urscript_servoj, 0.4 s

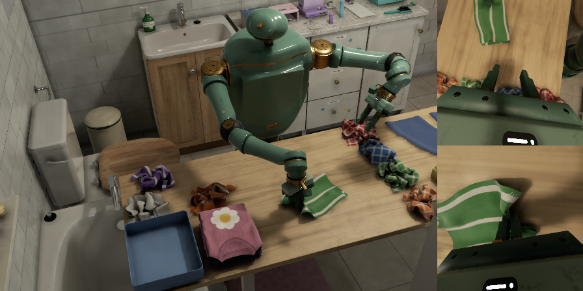R joints 86 7 -70 48 103 -105 55, 652 -76 24, 3 10 -99, 28 -96 -9, 4. L joints 86 66 -58 106 142 -98 -21, 496 249 200, 7 -57 -82, -100 0 -8, 45. Torso joints 235. Base. Camera 1736 -585 1243, -77 16 -62, 26 96 -7
servoj([1.5013, 0.1236, -1.2208, 0.8388, 1.7904, -1.8323, 0.9559]) # right
rq_move(246) # right
servoj([1.4956, 1.1436, -1.0139, 1.8536, 2.4795, -1.7174, -0.3673]) # left
rq_move(151) # left
set_torso([0.235])
set_base([0.000, 0.000, 0.0000])

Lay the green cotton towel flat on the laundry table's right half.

servoj([1.5420, 0.1155, -1.2341, 0.9084, 1.8249, -1.9042, 1.0695]) # right
